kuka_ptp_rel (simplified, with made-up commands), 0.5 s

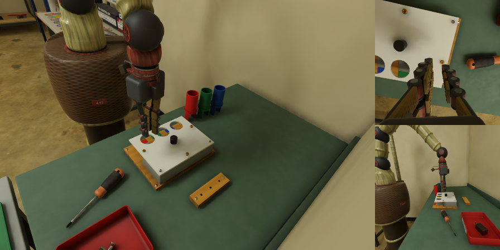R joints -13 16 35 91 0 39 -19, 574 121 162, 0 0 -100, 52 -86 0, 15. Torso joints 300. Base. Camera 1033 8 581, -68 36 -64, 40 91 9

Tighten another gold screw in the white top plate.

PTP_REL {A1 -3.68, A2 2.61, A3 -2.54, A4 -4.41, A5 0.31, A6 4.26, A7 -49.22}
